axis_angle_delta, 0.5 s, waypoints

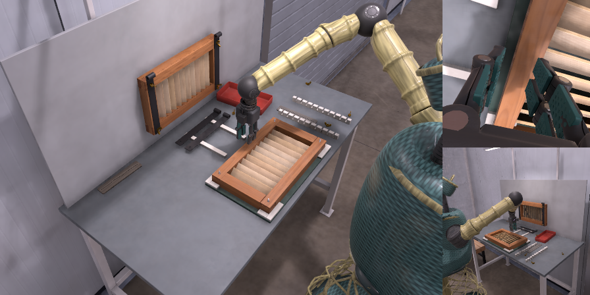R 700 56 91, 0 0 -100, -98 -19 0, 39. Base. Camera -108 895 1127, 55 -48 -69, -66 -75 0

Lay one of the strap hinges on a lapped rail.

position: 19.3 4.1 0.9; rotation: -0.79 0.54 -0.30 0.1
